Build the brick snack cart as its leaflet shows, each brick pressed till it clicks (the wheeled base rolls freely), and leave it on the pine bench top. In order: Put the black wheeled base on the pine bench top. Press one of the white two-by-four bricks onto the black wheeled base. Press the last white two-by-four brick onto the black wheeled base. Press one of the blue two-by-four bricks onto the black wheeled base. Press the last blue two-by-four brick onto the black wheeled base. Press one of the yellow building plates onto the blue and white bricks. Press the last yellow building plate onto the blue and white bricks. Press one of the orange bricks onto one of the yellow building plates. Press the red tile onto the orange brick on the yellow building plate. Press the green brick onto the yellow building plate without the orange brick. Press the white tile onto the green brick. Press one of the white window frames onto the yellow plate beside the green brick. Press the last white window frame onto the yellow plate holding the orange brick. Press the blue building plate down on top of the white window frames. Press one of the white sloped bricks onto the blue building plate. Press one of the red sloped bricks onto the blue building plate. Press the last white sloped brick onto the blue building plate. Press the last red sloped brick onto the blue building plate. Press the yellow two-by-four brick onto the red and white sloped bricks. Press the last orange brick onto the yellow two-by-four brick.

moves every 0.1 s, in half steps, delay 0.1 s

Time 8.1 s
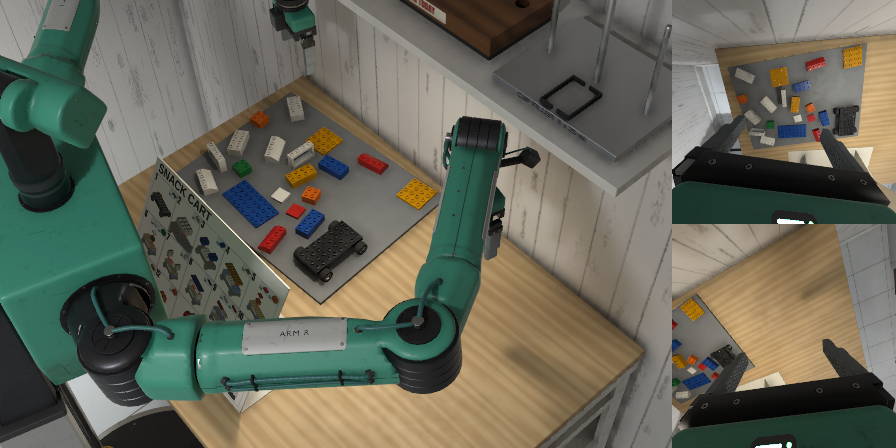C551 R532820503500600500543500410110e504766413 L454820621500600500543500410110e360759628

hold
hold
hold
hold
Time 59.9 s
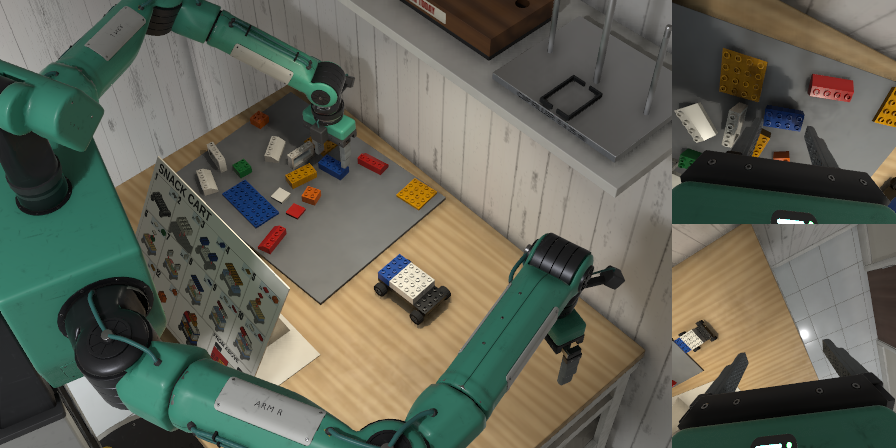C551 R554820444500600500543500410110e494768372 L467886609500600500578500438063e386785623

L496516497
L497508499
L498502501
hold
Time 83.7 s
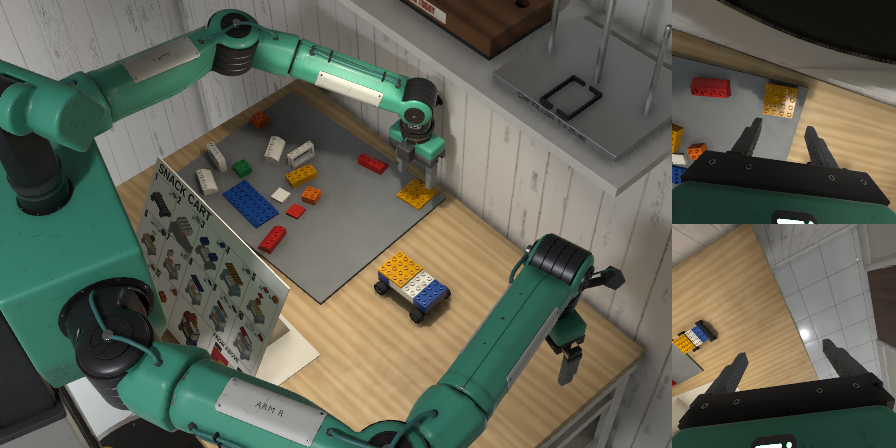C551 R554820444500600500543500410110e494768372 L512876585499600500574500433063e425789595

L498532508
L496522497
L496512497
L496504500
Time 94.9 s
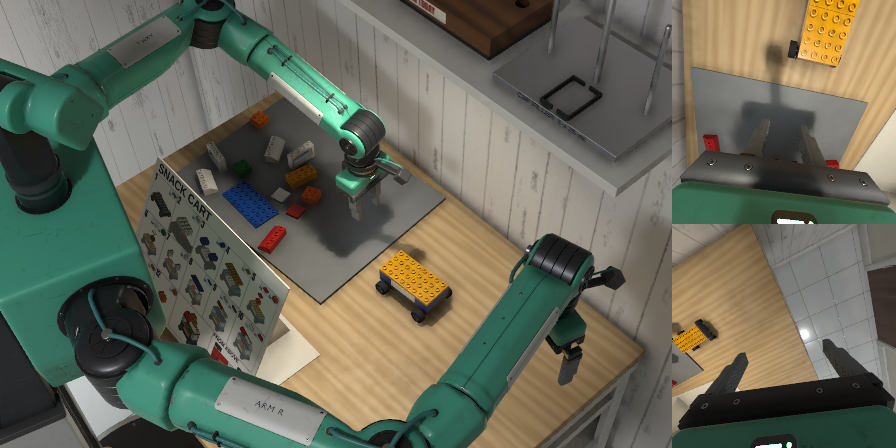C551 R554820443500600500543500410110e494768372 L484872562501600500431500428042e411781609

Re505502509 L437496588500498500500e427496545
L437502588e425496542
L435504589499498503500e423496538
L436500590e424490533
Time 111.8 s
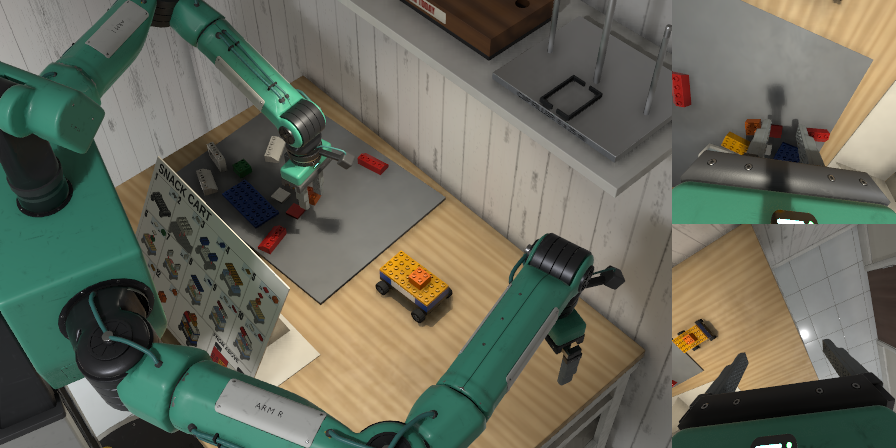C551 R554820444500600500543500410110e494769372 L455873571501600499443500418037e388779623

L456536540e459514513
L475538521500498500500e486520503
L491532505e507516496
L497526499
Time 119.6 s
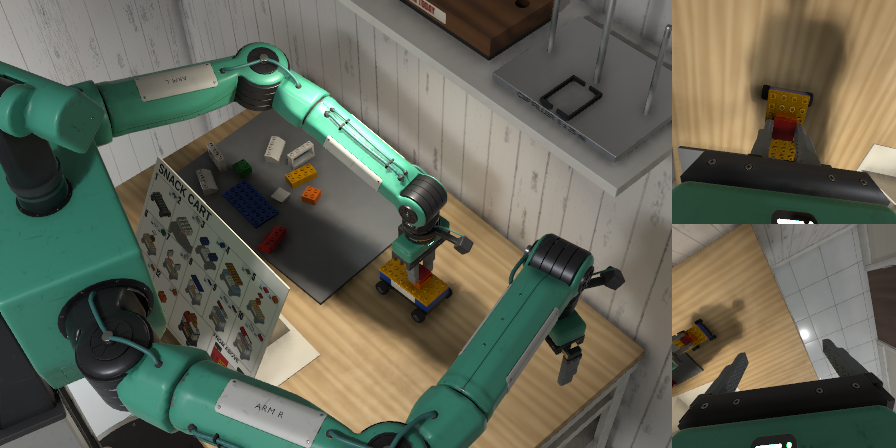C551 R554820443500600500543500410110e494769372 L511877522500600499429499430030e439791573

L496506500
L496510500
L496516500
L497522502
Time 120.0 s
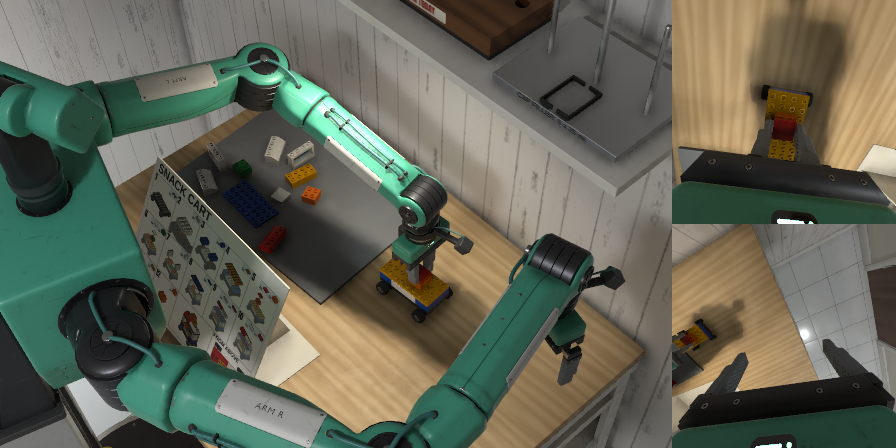C551 R554820443500600500543500410110e494769372 L511877522500600499429499430030e439791573

L497528502
hold
hold
hold
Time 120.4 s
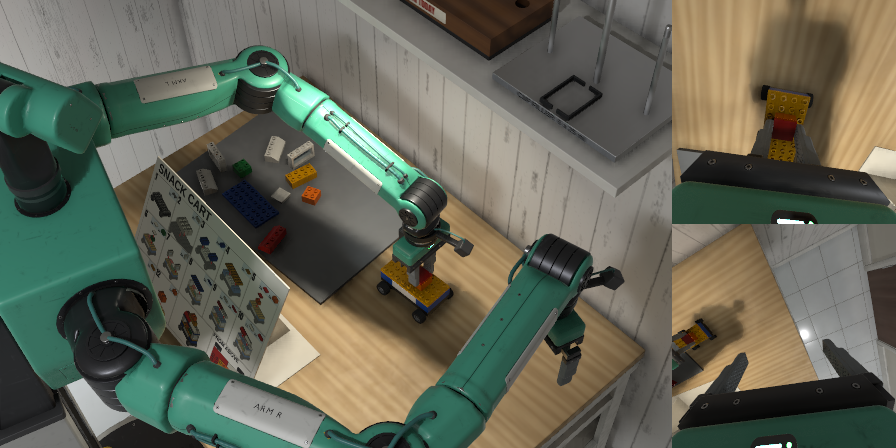C551 R554820443500600500543500410110e494769372 L512878522500600499429500430031e439792573

L495510503e503502494
L494500501501498502514
L494498501501498502509
L496498500500500500500
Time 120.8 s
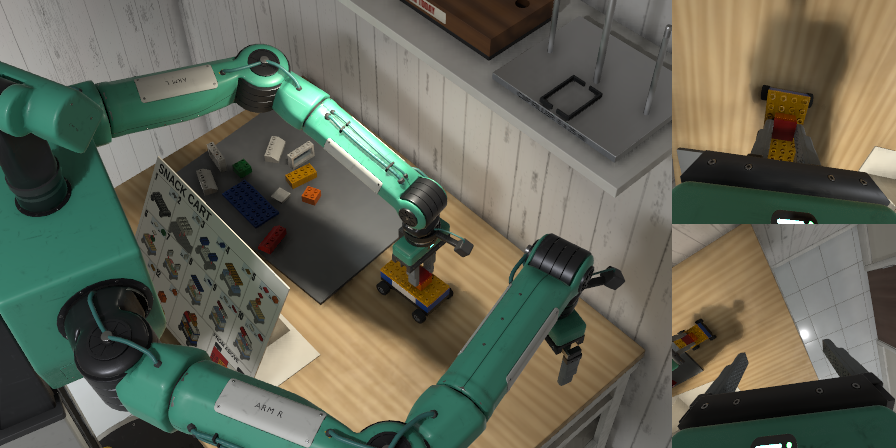C551 R554820444500600500543500410110e494769372 L511878522500600500429500429044e440791572

hold
hold
hold
hold
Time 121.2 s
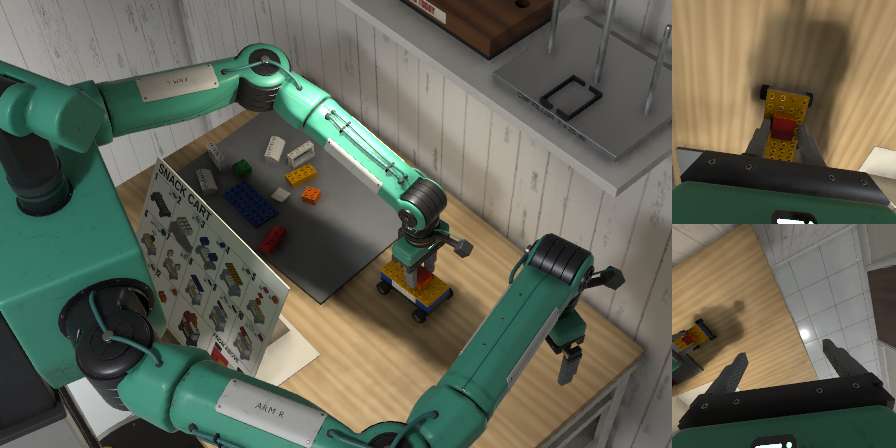C551 R554820443500600500543500410110e494769372 L511878522500600500429500430040e440790573

hold
L497498502
L497492502
L497484499
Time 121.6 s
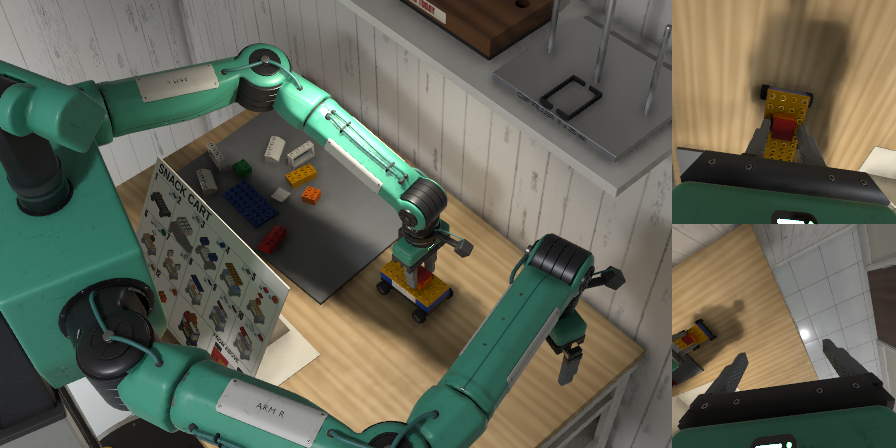C551 R554820443500600500543500410110e494769372 L511878522500600500429500430040e440790573

L490474506
L476468518
L459468537500502500500
L441474555
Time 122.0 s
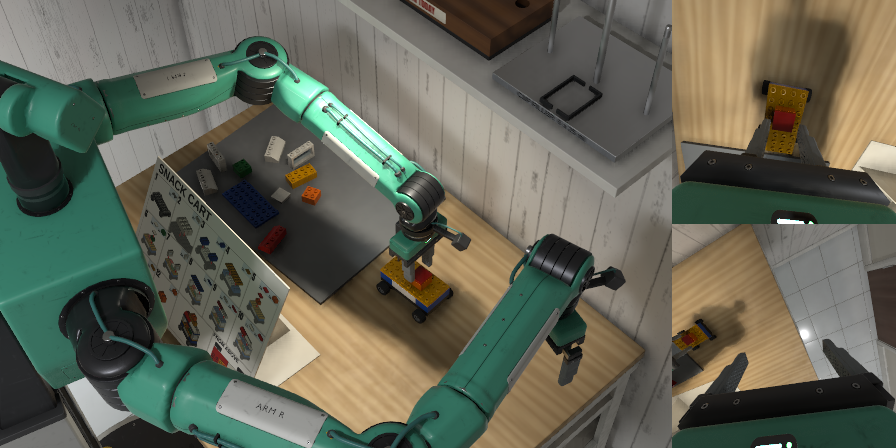C551 R554820443500600500543500410110e494769372 L509874523500600500429500430040e438788576

L429482569500504500505e451476580
L417486578e440476586
L414488580498504501497e435480582
L414492580499504503500e429482578
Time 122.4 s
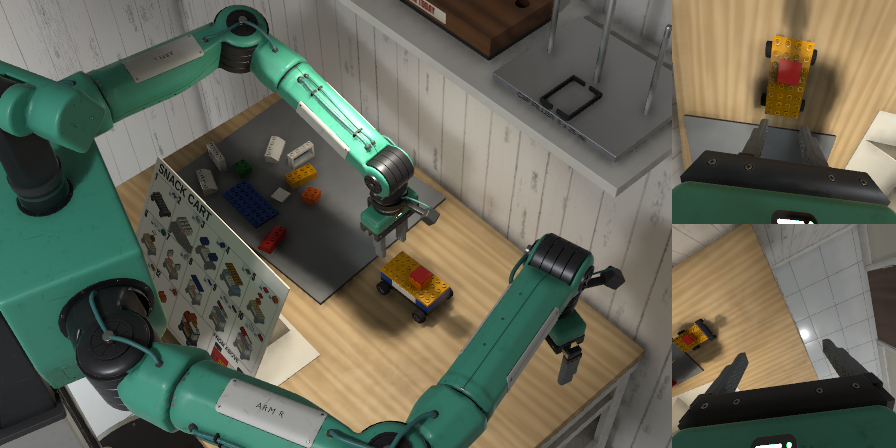C551 R554820444500600500543500410110e494769372 L493869539501600500427500431045e424781598

L414494580501506502500e429486569
L414498580e421490569
L416500579500504500500e419488563
L414506580500504500500
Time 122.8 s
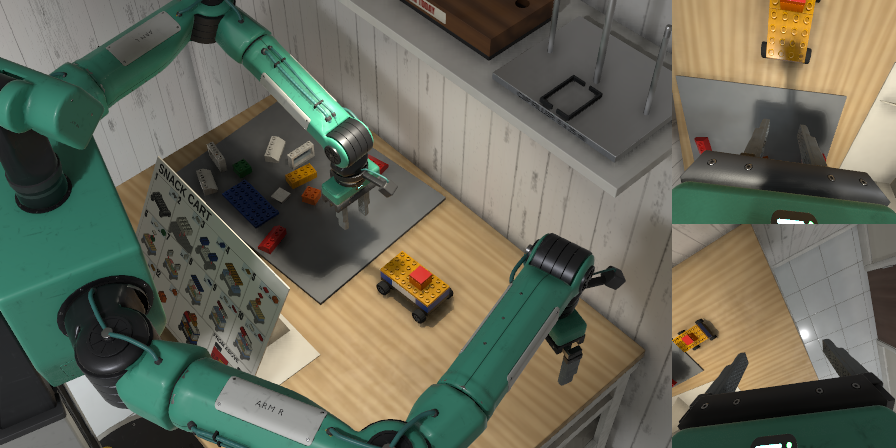C551 R554820443500600500543500410110e494768372 L477868553500600500425500434041e411778609

L417502581500504500500
L415506581501504502500
L415506577501504502500e409492541
L415506574501504502500
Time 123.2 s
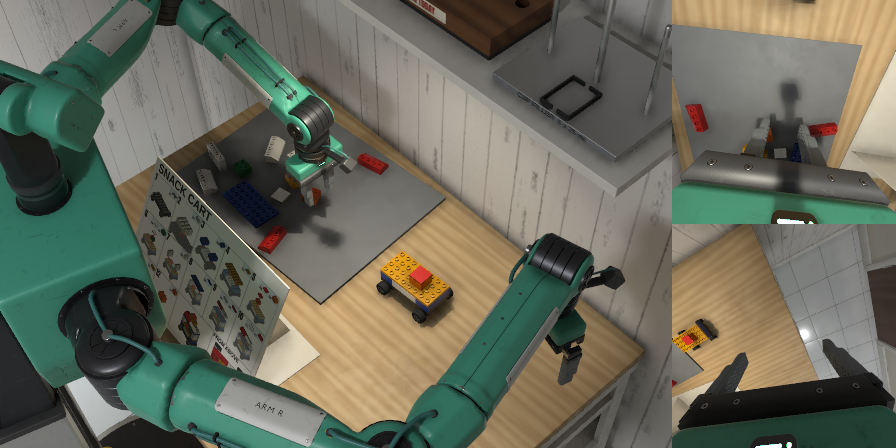C551 R554820444500600500543500410110e494769372 L457870572500600500423500436041e385776624

L416504572500504500500
L414504575500504500500
L415506577501504502500
L417508578501504502500e402496513
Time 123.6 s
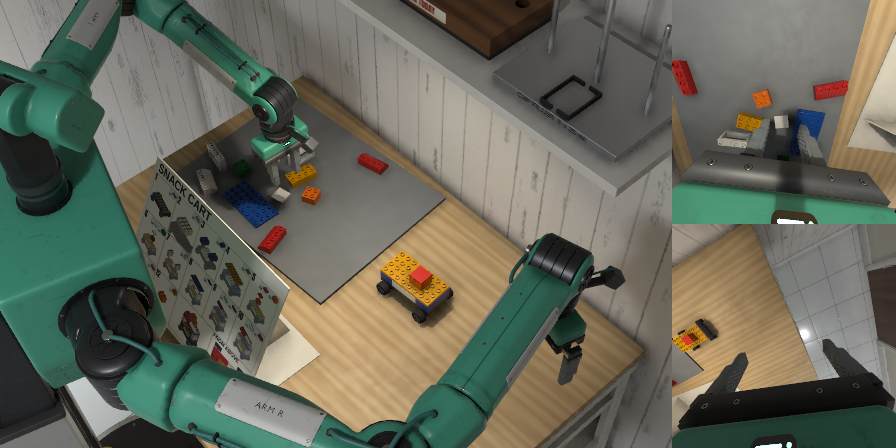C551 R554820444500600500543500410110e494769372 L441871586500600500421500438041e368776628

L420512579500504500500e403498506
L423520575500504500500e411502501
L428526565
L441528555501502502500
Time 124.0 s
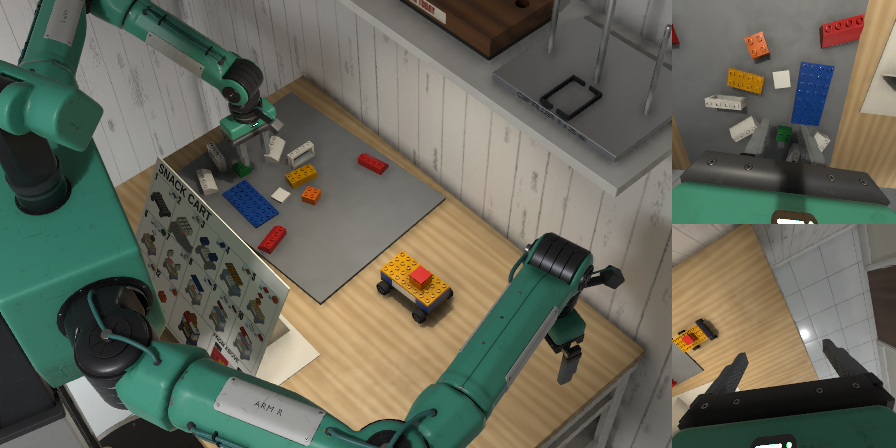C551 R554820444500600500543500410110e494769372 L424874603500600500419500441041e346776630

L463530536
L482534517
L495530503
L499518498
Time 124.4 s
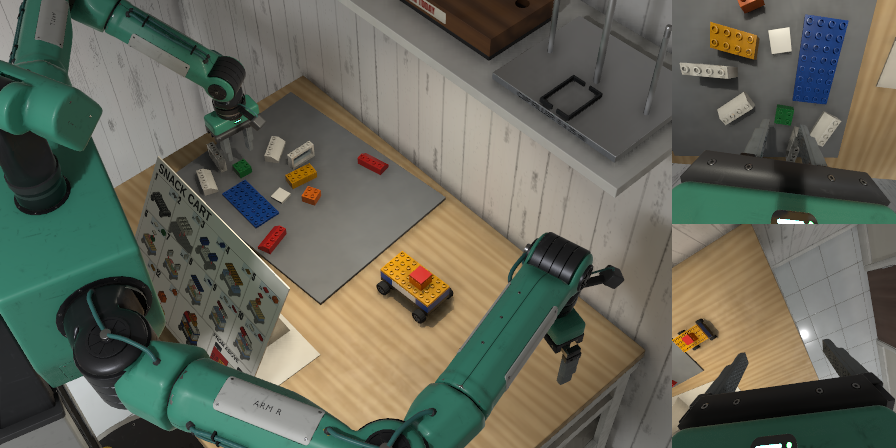C551 R554820444500600500543500410110e494769372 L415882611499600500419499442041e339778629

L498508497
hold
hold
hold
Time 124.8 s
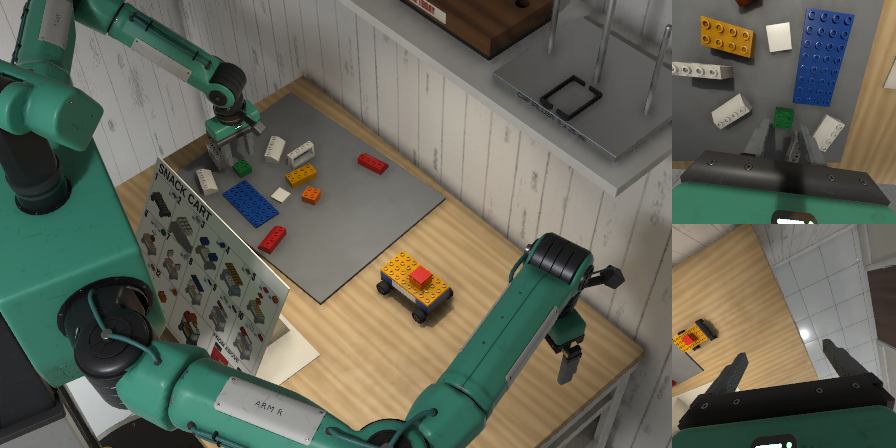C551 R554820444500600500543500410110e494769372 L415884611499600500419500442041e339779629

hold
hold
hold
L501500497
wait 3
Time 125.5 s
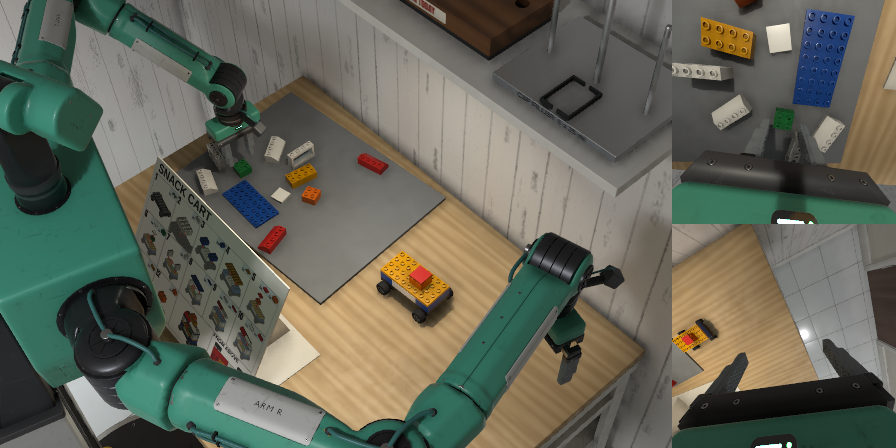C551 R554820444500600500543500410110e494769372 L416884610499600500419500442041e340779629

L497520499
L496540500
L496540500
L497526499e509518500
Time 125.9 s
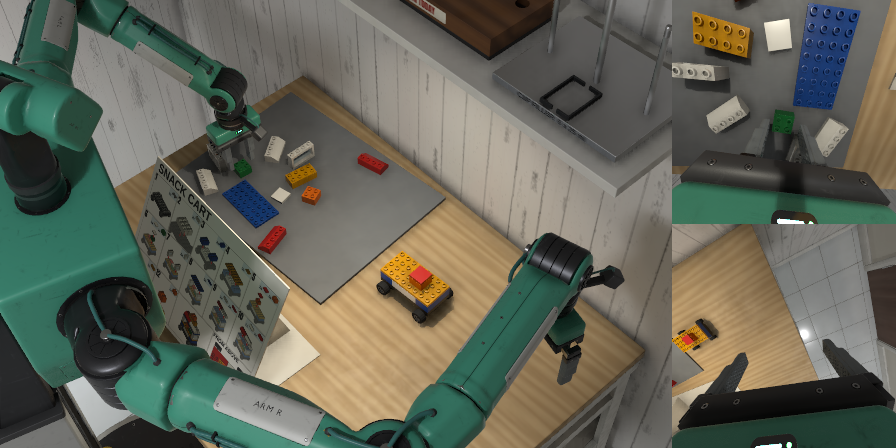C551 R554820444500600500543500410110e494769372 L415890611499600500419499442041e342781629

L498516501
L498508501
L500502500
hold
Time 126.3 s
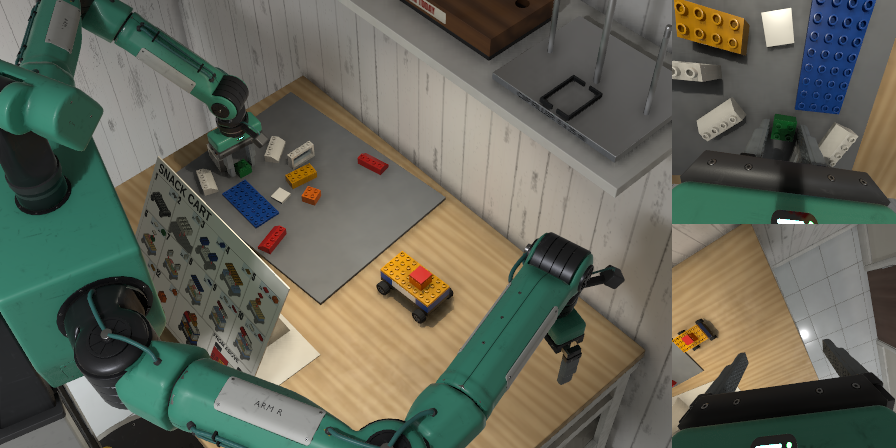C551 R554820444500600500543500410110e494769372 L415893611499600500419500442041e342783629

hold
L499498498500500500460
L499498498500500500460
L499498498502500499468
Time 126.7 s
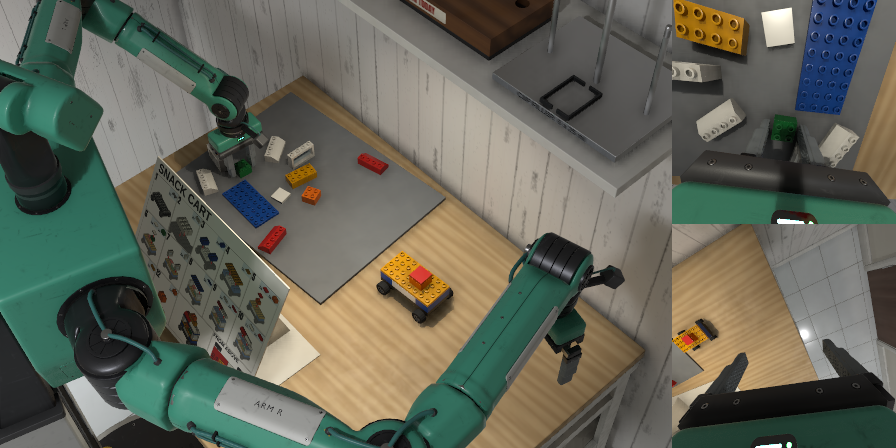C551 R554820444500600500543500410110e494769372 L415893611499600500419500442031e343783629

hold
hold
L497498499
hold
hold
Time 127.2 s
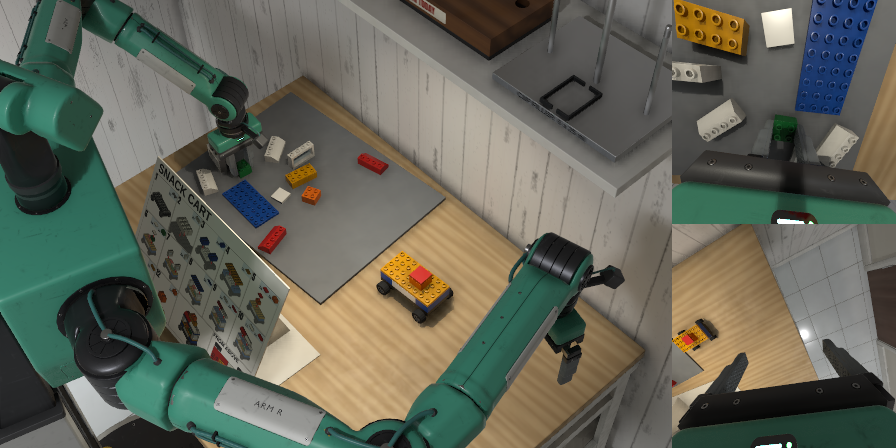C551 R554820444500600500543500410110e494769372 L415893611500600501419500442030e343783629

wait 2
L506476490
L516456480
L537452464
L553458448498498501500
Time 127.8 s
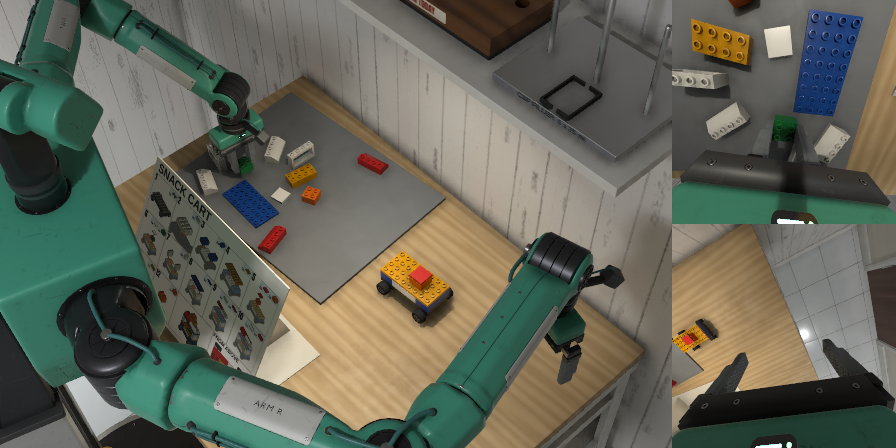C551 R554820444500600500543500410110e494769372 L419886607500600501419500442030e344782629

L564460437498496501500
L566462434500496500500e577496499
L570466432500496500500e588494494
L573470430499496498500e594498489
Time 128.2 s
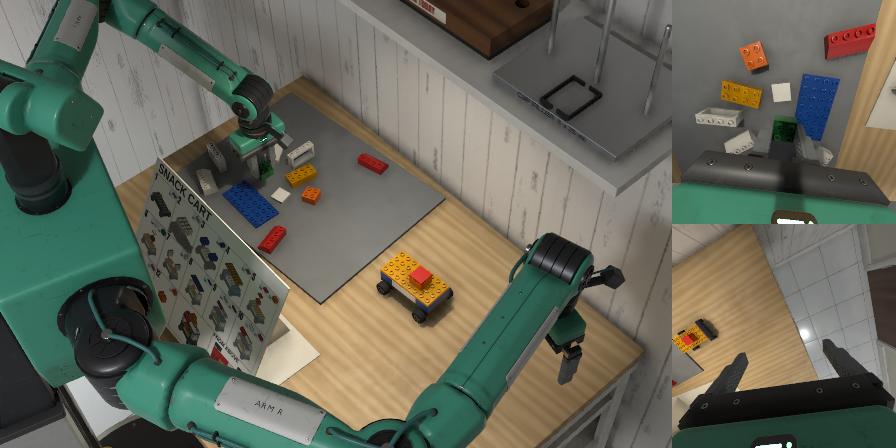C551 R554820444500600500543500410110e494769372 L434879593499600500421500439030e360781629

L575472429499496498500e594500484
L577472425e604496477
L580476426500496500500e605498471
L579482429
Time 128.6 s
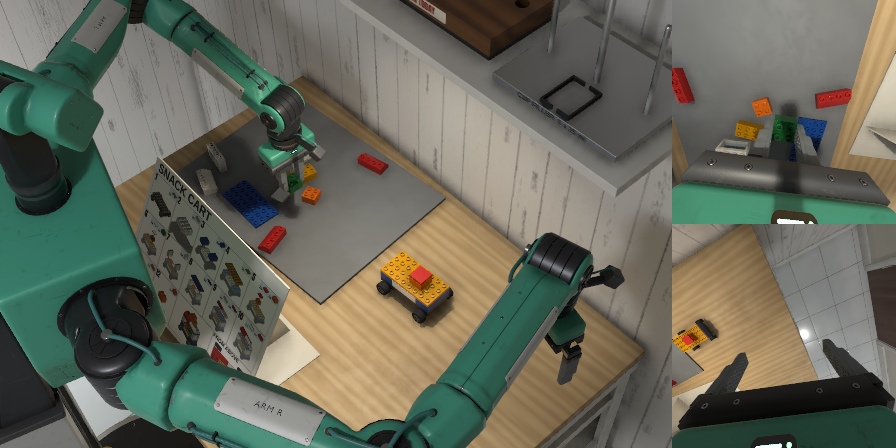C551 R554820444500600500543500410110e494769372 L449874580499600500422500438030e375780627

L580484426499496498500
L577484428499496498500
L576484426500496500500
L576486423502496499500e593500444
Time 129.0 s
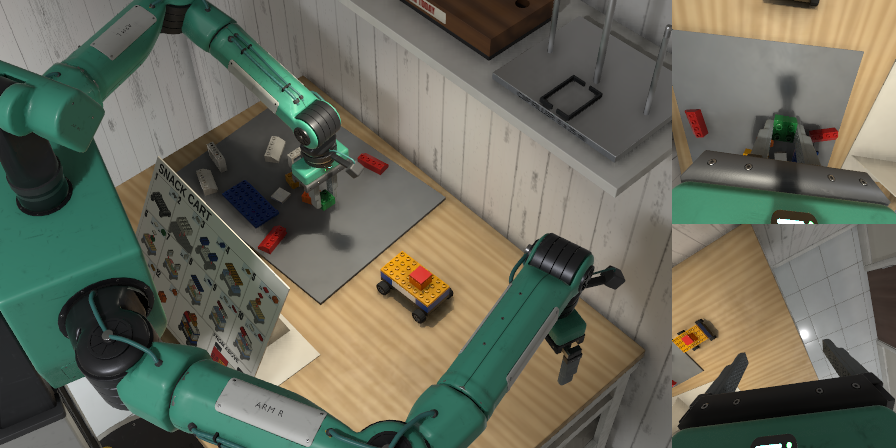C551 R554820444500600500543500410110e494769372 L466871565499600500424500435030e395781619

L577488425501496497500e588502440
L577490428499496498500e581506437
L575494429499496498500
L576494426499496498500
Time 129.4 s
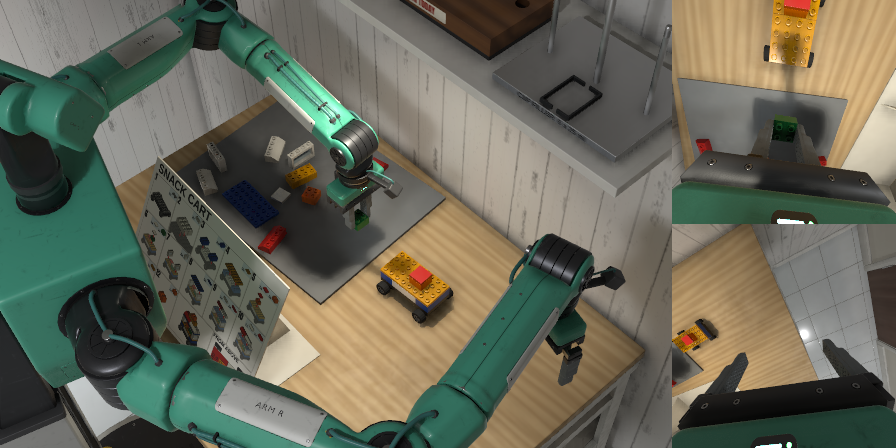C551 R554820443500600500543500410110e494769372 L483869549499600500426500433030e414782607

L578496427500496500500
L577500432500496500500e568514417
L563508440
L546516454501498497500
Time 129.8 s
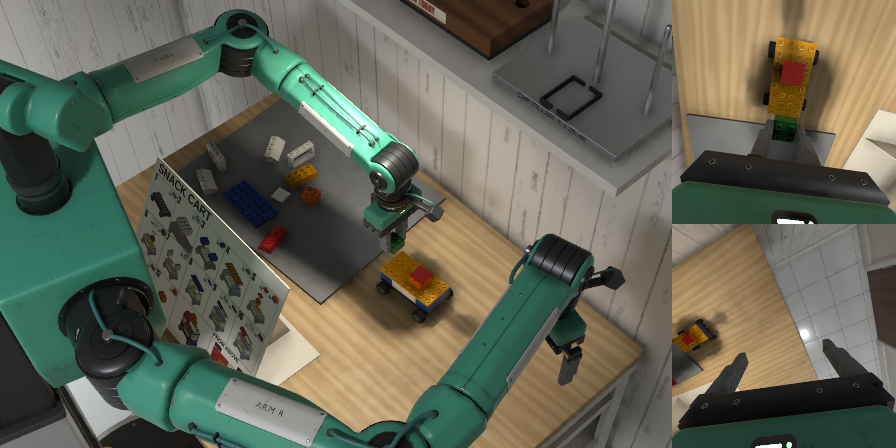C551 R554820443500600500543500410110e494769372 L502869532499600500428499431030e432786587

L520526475
L502530492
L496528500
L496520500
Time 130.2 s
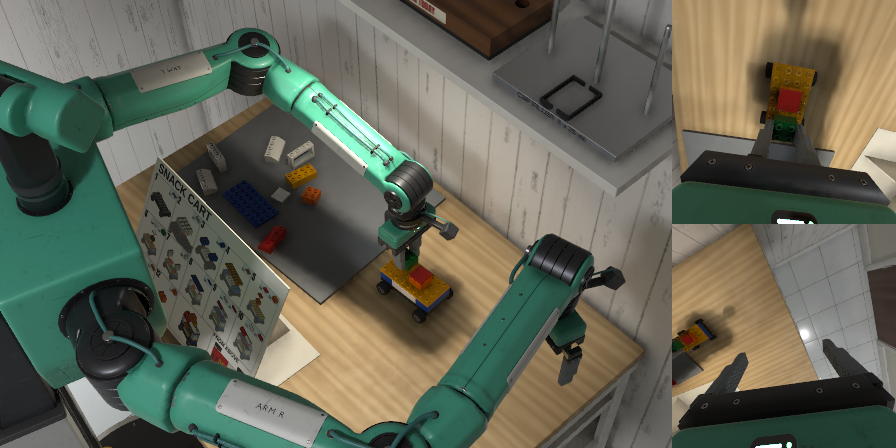C551 R554820443500600500543500410110e494769372 L505875529499600501428500430030e434789582

L497512499
L497508499
hold
hold
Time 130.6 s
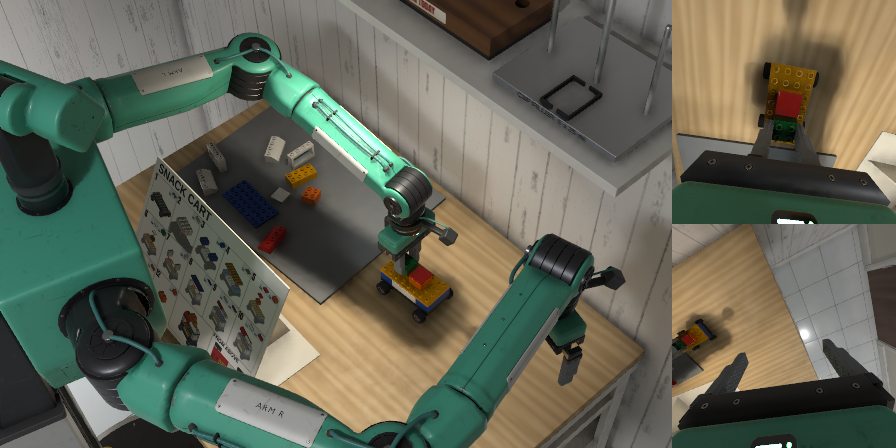C551 R554820443500600500543500410110e494769372 L505877528500600500428500430030e434791582

hold
hold
L497498502
L496498505
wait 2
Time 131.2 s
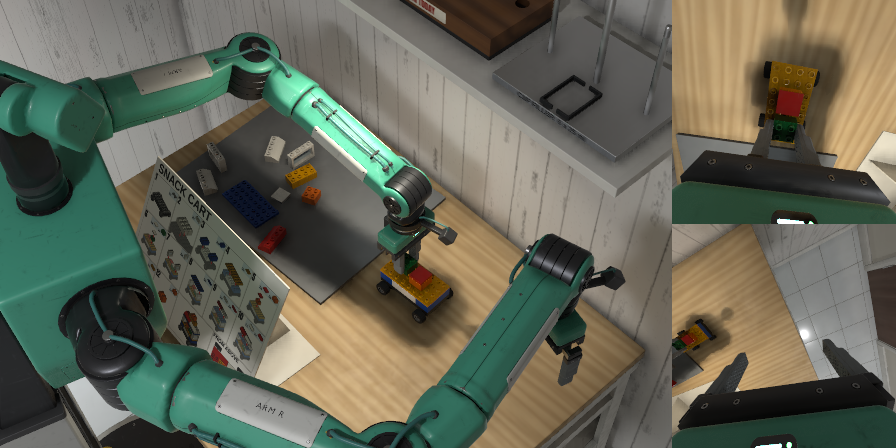C551 R554820443500600500543500410110e494769372 L505878529500600500428500430030e434792582

hold
L497500499
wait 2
L498500501
hold
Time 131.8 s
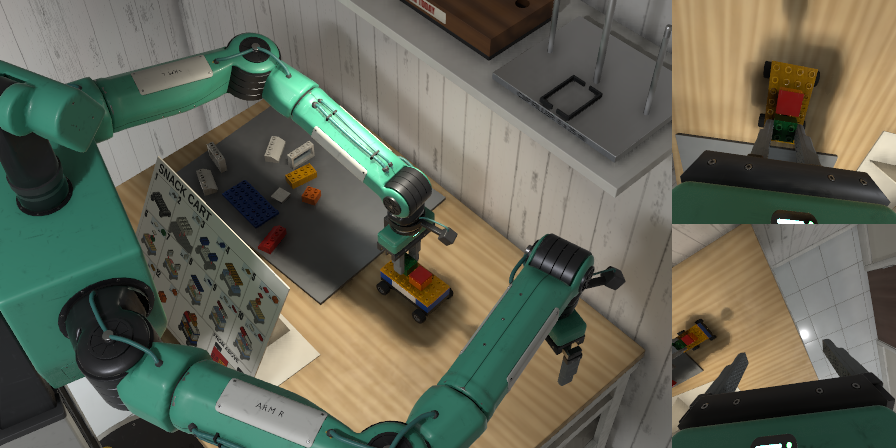C551 R554820443500600500543500410110e494769372 L505878529500600500428500430030e434792582

hold
L501500497
L503504494
L503504494
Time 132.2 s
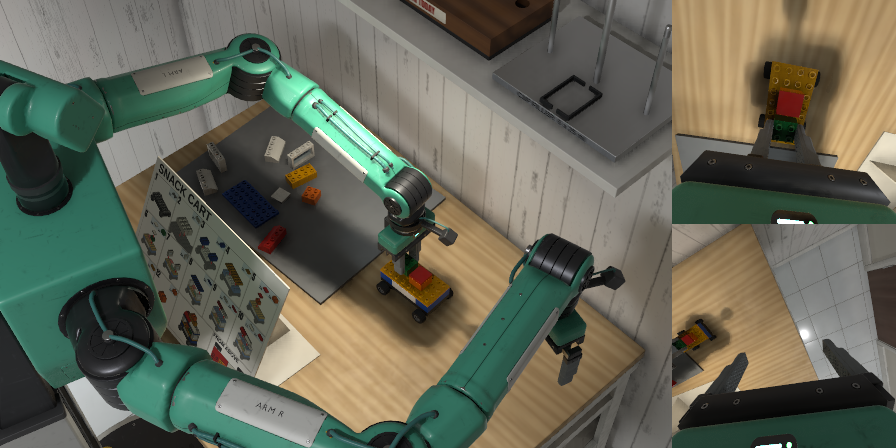C551 R554820443500600500543500410110e494769372 L505878528500600500428500430030e435792581

L500500496
L497502499
L497504499
L498504501
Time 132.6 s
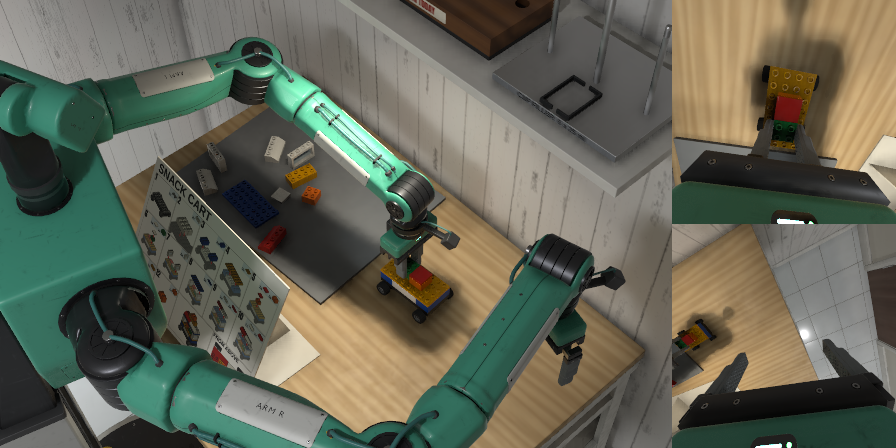C551 R554820443500600500543500410110e494769372 L506879528500600500428500430030e435793580

L498502501
hold
hold
hold
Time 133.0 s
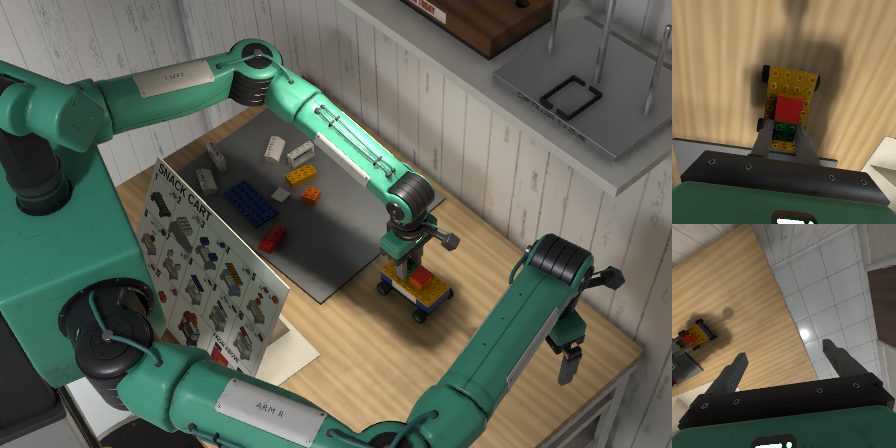C551 R554820443500600500543500410110e494769372 L506880528500600500428500430030e435793580

L497500502
hold
L499502503
L499506503e506504490
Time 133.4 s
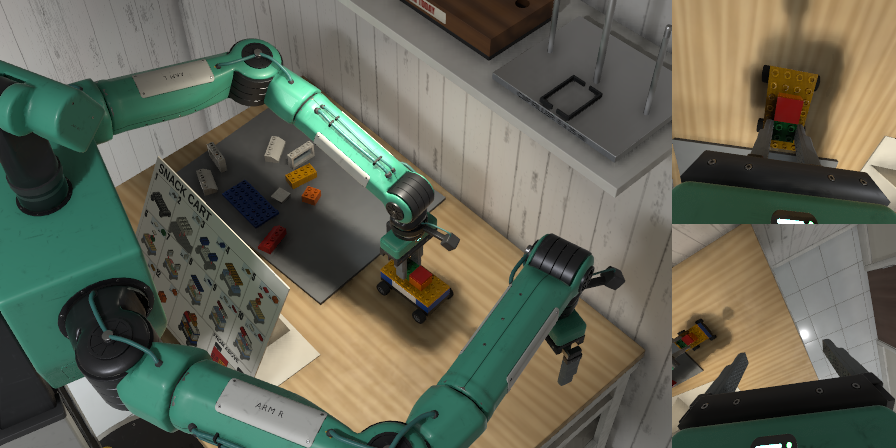C551 R554820443500600500543500410110e494769372 L506880528500600500428500430030e435793580

L499512503e506504490
L499518503
L499520503
hold
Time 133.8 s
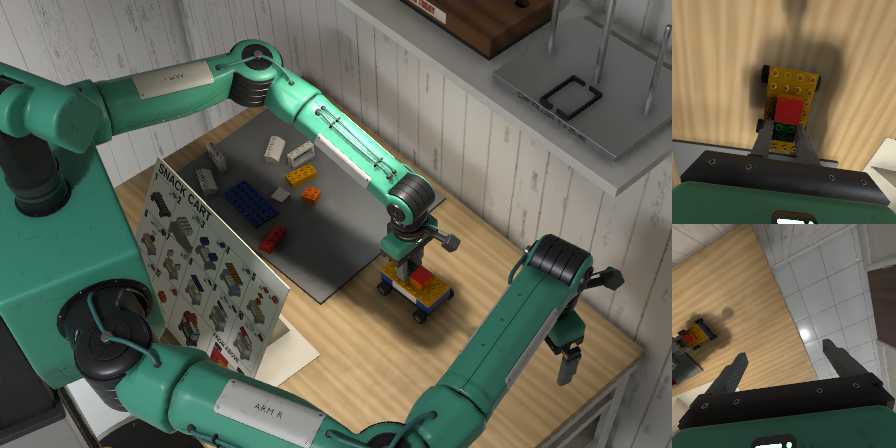C551 R554820443500600500543500410110e494769372 L506881527499600500428500430030e436793579

hold
hold
L498508505
L498500505500498500515
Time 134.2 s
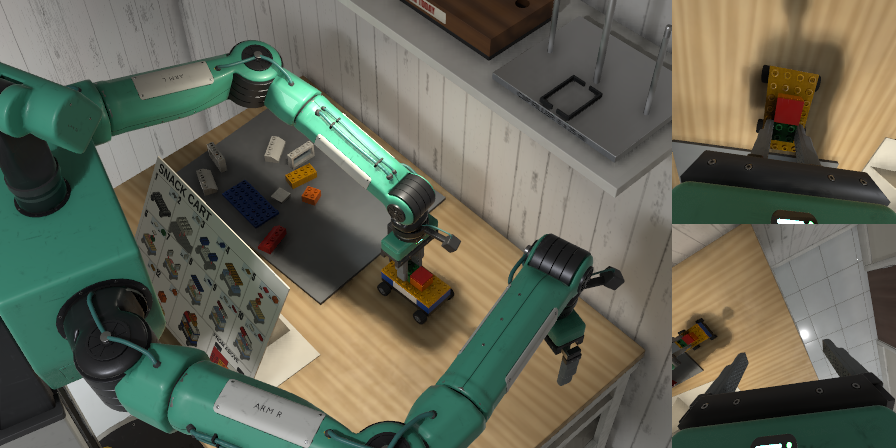C551 R554820443500600500543500410110e494769372 L506881527499600500428500430030e436794579

L498498505500498500509
L499498503
hold
hold
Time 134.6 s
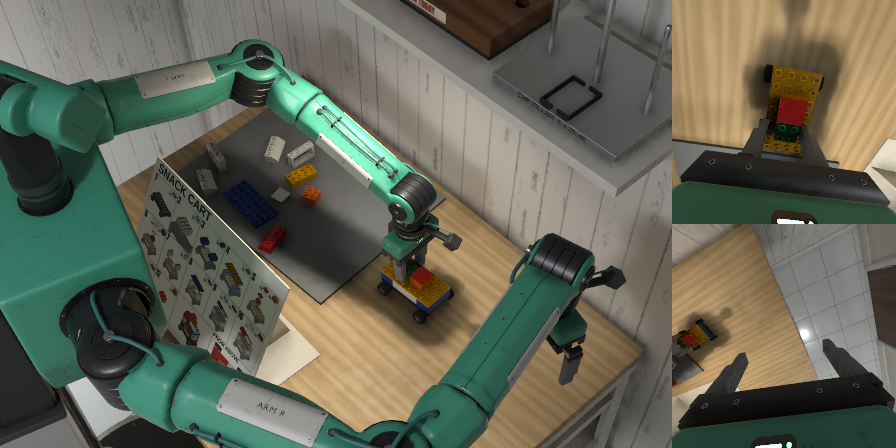C551 R554820444500600500543500410110e494769372 L507881528499600500429500430045e436794579

hold
hold
hold
L497490499
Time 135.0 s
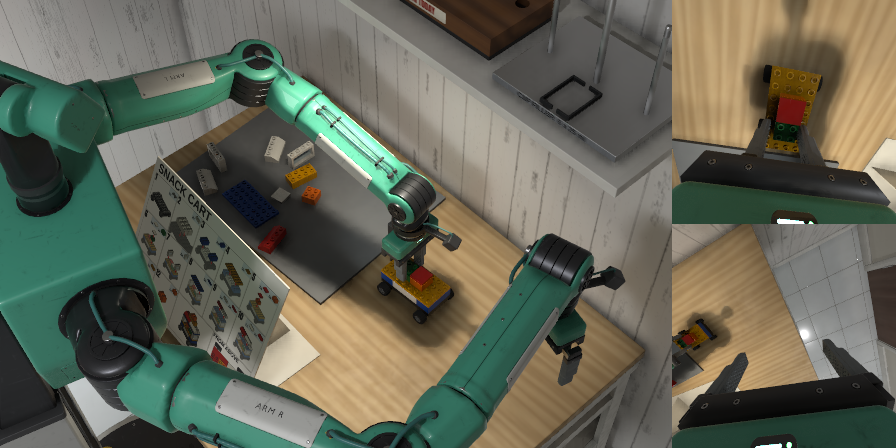C551 R554820443500600500543500410110e494769372 L506881528499600500429500430039e436793579

L496480500
L491464505
L484456513
L465458531500498500500
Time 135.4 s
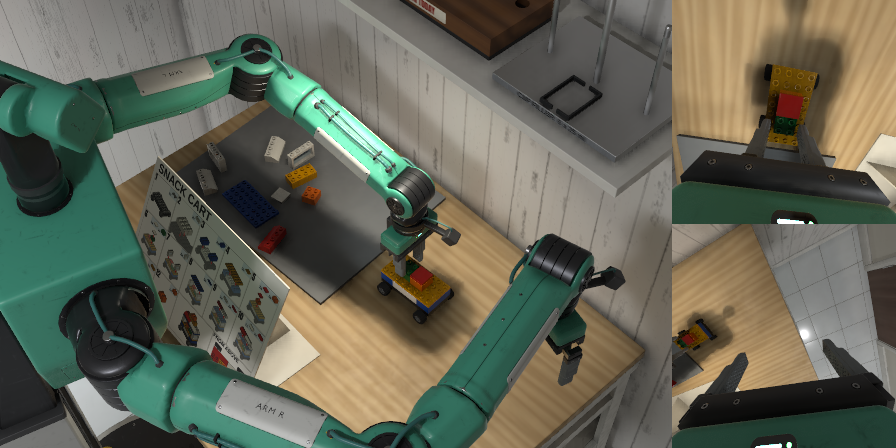C551 R554820443500600500543500410110e494769372 L506876528500600500429500430039e435791581

L447466550500496500496e466468558
L433472565500496500500
L429478569500496500500
L422486570500496500500
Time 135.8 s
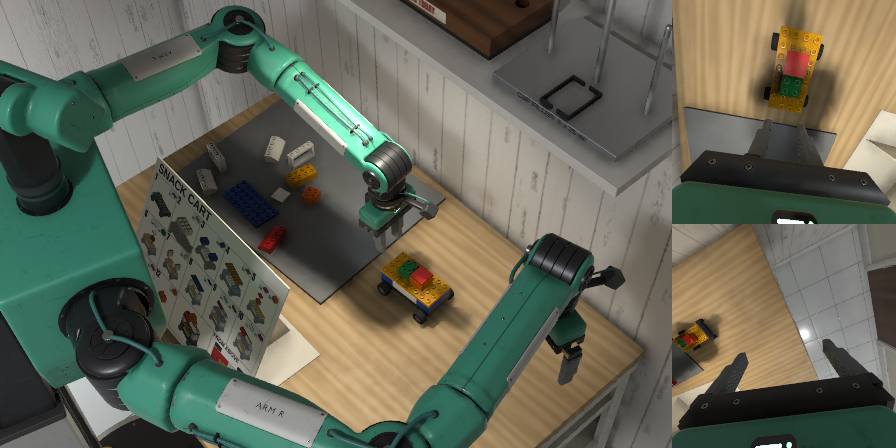C551 R554820444500600500543500410110e494769372 L494869539500600501431500428035e428784593

L422490570500496500500
L421496571501496502500e428488565
L421500571499494503500e429488558
L419504572498494501500e420490558
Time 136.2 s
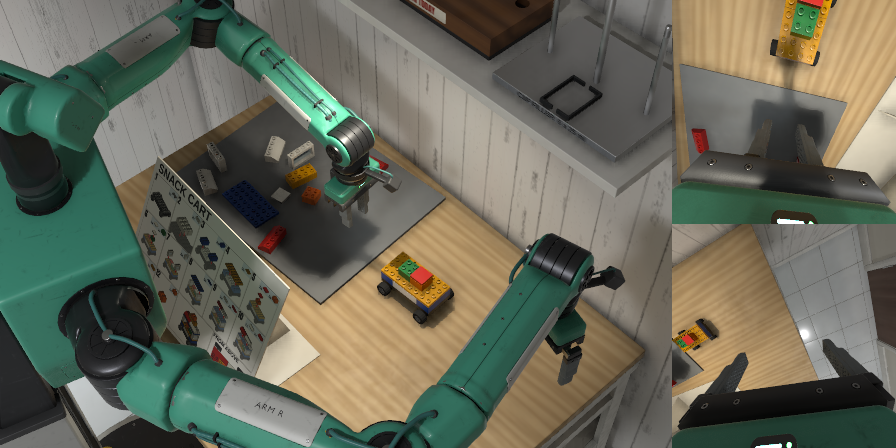C551 R554820443500600500543500410110e494769372 L476868556500600500434500425035e408781611

L415506574500494500500
L417506573
L421508571501496502500
L425512567501494502500
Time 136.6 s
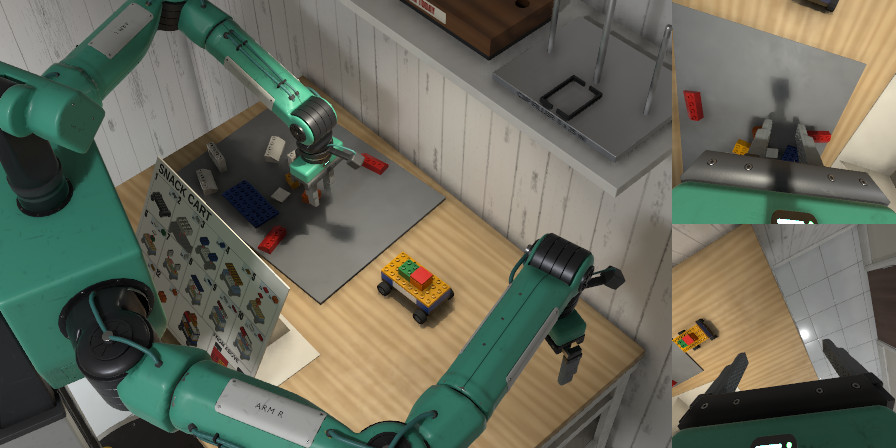C551 R554820444500600500543500410110e494769372 L459869571500600500436500423035e389780622

L426514564e418500529
L427520566500496500500e418500525
L432528563500496500500e424504519
L444538552500496500500e445508512
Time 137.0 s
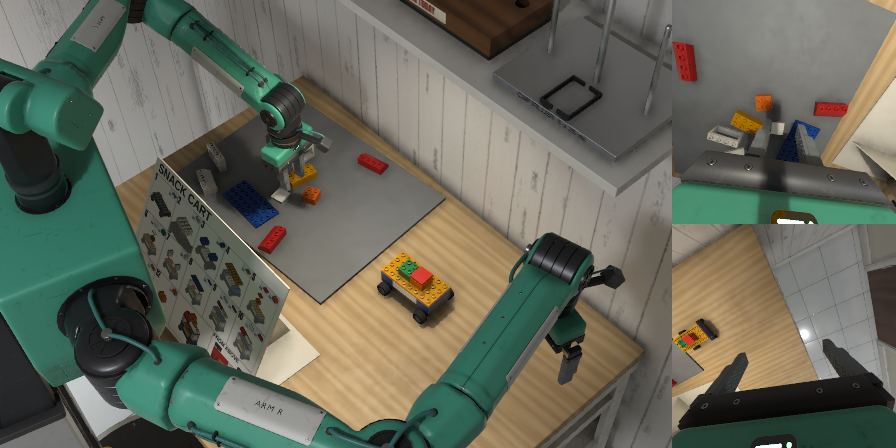C551 R554820444500600500543500410110e494768372 L445873583500600501439500421035e375780627

L463538536e469508506
L481538520
L494532506
L500522500
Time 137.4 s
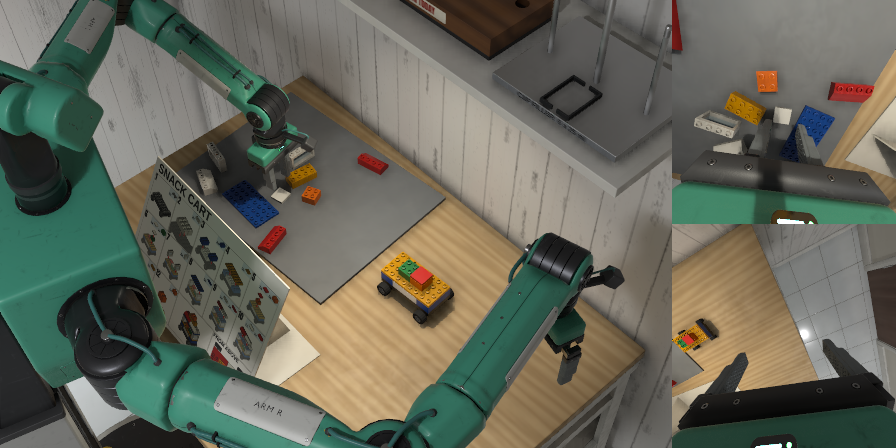C551 R554820444500600500543500410110e494769372 L439882590500600500439500420035e366783628

L498512501
L498504501500498500500
hold
L499498498500500500500
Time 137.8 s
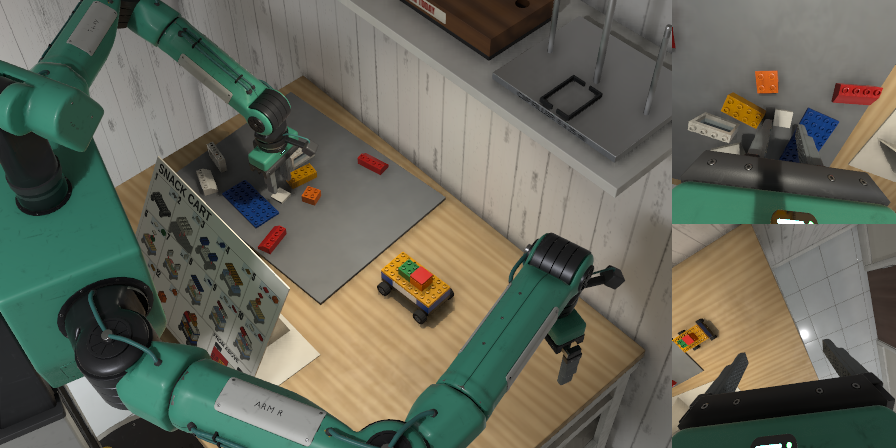C551 R554820444500600500543500410110e494769372 L439884590500600500440500420035e367784628

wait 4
L499498498
hold
hold
hold
L498528501
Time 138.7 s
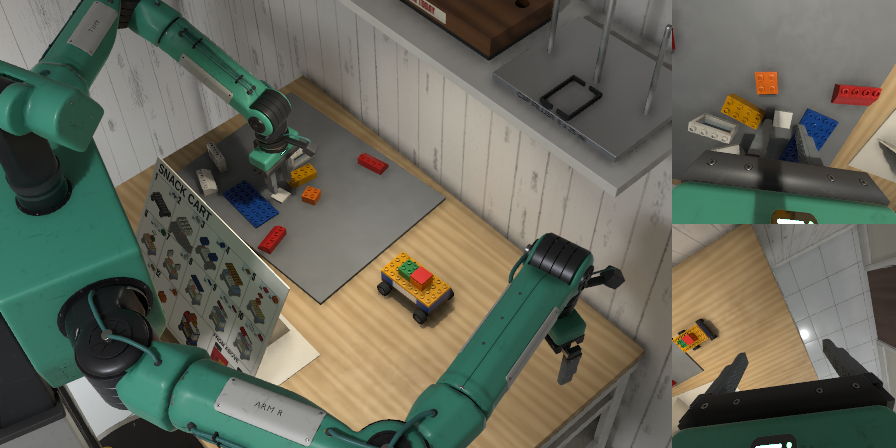C551 R554820444500600500543500410110e494769372 L439884590500600500440500420035e367784628

L498554501
L497552502
L498532501
L497516499
